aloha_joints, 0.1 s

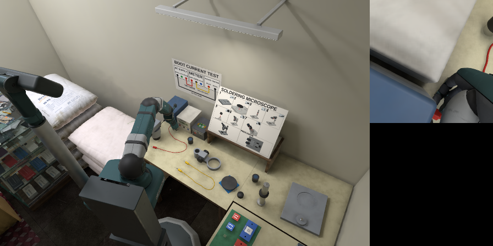R joints -7 77 66 27 132, 712 99 850, 48 51 -71, -35 -64 -69, 11, tips 18 29 107, 18 66 108, 6 44 74. Torso joints 809. Base. Camera -416 -466 2156, 64 26 -72, 28 -95 -9
[-0.128, 1.341, 1.144, 0.480, 2.312, 0.11, 0.018, 0.029, 0.107, 0.018, 0.066, 0.108, 0.006, 0.044, 0.074, 0.809, 0.000, 0.000, 0.000]

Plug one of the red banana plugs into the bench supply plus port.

[-0.132, 1.326, 1.182, 0.437, 2.289, 0.12, 0.018, 0.028, 0.107, 0.018, 0.065, 0.108, 0.006, 0.044, 0.074, 0.809, 0.000, 0.000, 0.000]
